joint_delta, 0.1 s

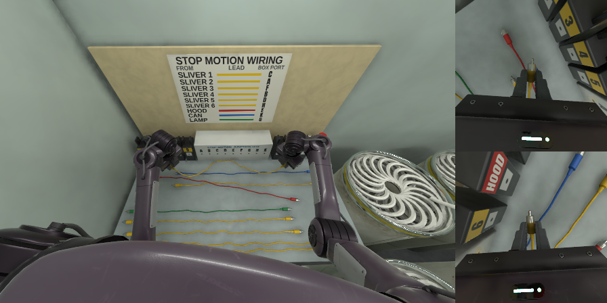R joints 30 4 -2 72 -78 -93 125, 578 -191 57, 19 -12 -98, -72 -69 -6, 13. L joints 2 2 16 112 -37 -107 85, 451 334 95, 12 24 -96, 91 -41 1, 13. Torso joints 826. Base. Head 10 52. Camera 130 14 680, 60 11 -79, 17 -98 0

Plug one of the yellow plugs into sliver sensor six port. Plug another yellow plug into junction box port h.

R487491518521503498408487 L497470488528477486445487 T499 B500500500
